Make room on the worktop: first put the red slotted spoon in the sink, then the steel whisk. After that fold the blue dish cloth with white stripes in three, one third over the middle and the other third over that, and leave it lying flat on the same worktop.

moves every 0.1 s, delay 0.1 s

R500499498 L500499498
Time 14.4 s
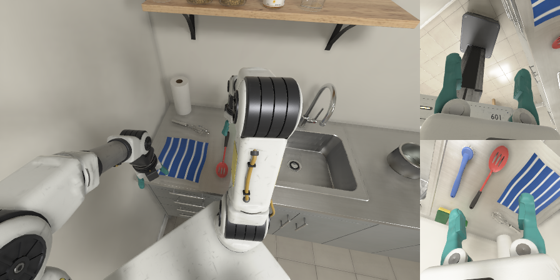C552 R525637370500600500418501443072e522546302 L454641319500600500582500557072e448547253

R500500498 L500501498
R499505498e500506500 L500505498e500506500
R499511498e500513499 L499511498e500513499
R499517498e500520499 L499518498e500520499
R500522498e500522500 L499523498e500523500
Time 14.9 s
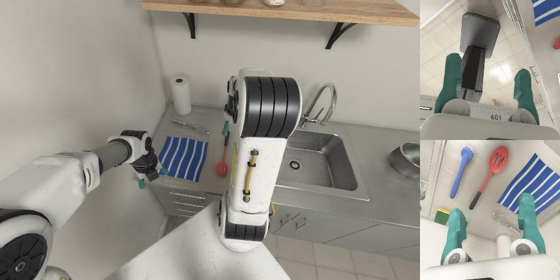C552 R523638371500600500418500442072e520547303 L452642320500600500582500557072e447547254

R500527498e500524502 L500528498e500524503
R500527498e500524503 L500527499e500524503
R500524499e500523501 L500524499e500523501
R500522499e500523500 L500522498e500523500
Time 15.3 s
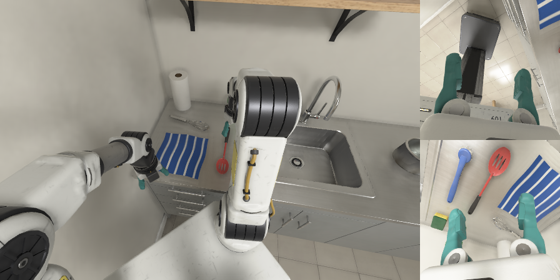C552 R519642374500600500418500442072e516550306 L448646322500600500582500557072e443550257

R499521498e500523500 L500522498e500523499
R499522497e500523499 L499522498e500523500
R500522498e500523500 L499522498e500523500
R500522499e500523501 L500522498e500523500
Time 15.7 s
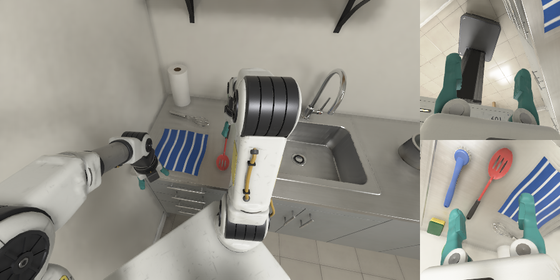C552 R522639371500600500419500442072e519547303 L451643319500600500582500557072e446548254

R500522499e500523500 L500522499e500523500
R499521498e500523499 L500522499e500523500
R500521498e500523499 L499522498e500523500
R500521498e500523499 L500522498e500522499
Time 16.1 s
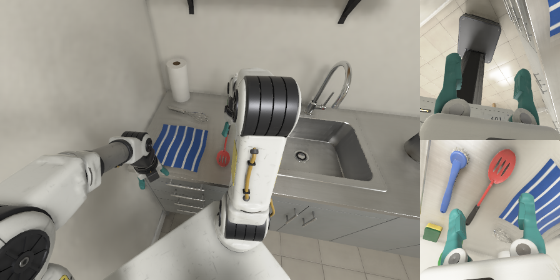C552 R523640370500600500419500442072e521547302 L453644319500600500582500558072e448548253

R500521498e500523500 L500521498e500522499
R499521498e500523500 L500521498e500523499
R499519498e500522499 L499519498e500522498
R500515498e500522497 L499516498e500521497
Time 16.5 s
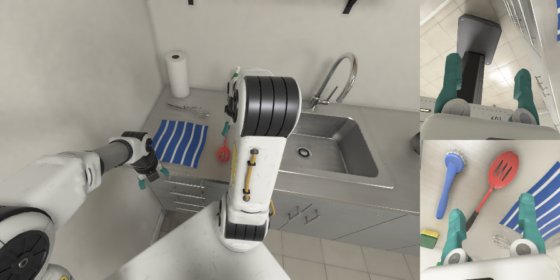C552 R524642368500600500418500442072e522550300 L454646316500600500582500557072e448551251

R500509499e500515497 L500510499e500515497
hold
hold
R500500498
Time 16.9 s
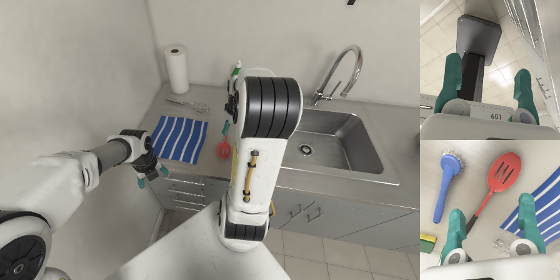C552 R519637368500600500419500442072e517547299 L449642316500600500582500558072e444548250

hold
hold
R500501503500503500500
R499503508500506500495
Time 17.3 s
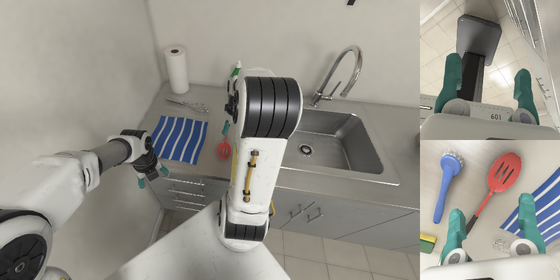C552 R519638368500600500419500442072e517547299 L449642316500600500582500558072e444548250

R499506514500509500500
R499508518501512500500
R499509521501515500505
R499509523501517500492
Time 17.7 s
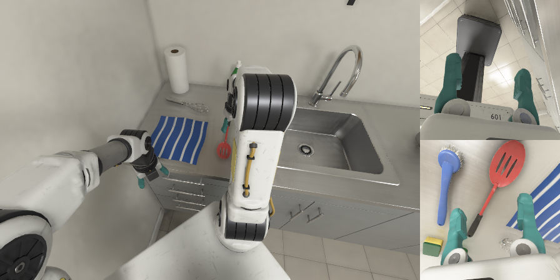C552 R519640374500600500412500452067e517549305 L449642317500600500582500558072e444548250

R499510524501518500500
R499511525501518500500
R499510525501517500500
R499506519501513500500e504512517
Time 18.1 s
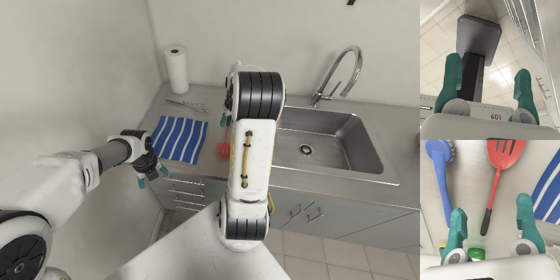C552 R518644382501600500404500471067e516554315 L449642316500600500582500558072e444548250

R499501510502507500500e506506508
hold
R500498499501500500500
hold
